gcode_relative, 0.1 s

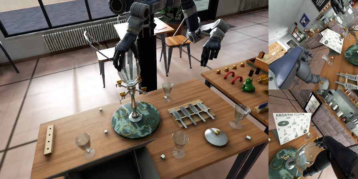R 434 -277 397, 1 0 -100, 43 -90 1, 96, tips 15 -11 123, 21 108 123, 3 102 125, -13 100 122, -27 98 106. L 501 97 331, 32 -38 -86, -56 66 -50, 48, tips 15 -4 124, 15 -89 125, 6 -43 74, -10 -40 66, -21 -39 59. Base. Camera 1110 -420 765, -78 18 -61, 30 95 -10

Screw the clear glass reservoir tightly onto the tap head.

T1 G91 G1 X0.2 Y-0.3 Z0.4 A0.0 B0.2 C-2.1 S86.5
T2 G91 G1 X0.0 Y0.0 Z0.0 A0.0 B0.0 C0.0 S47.4
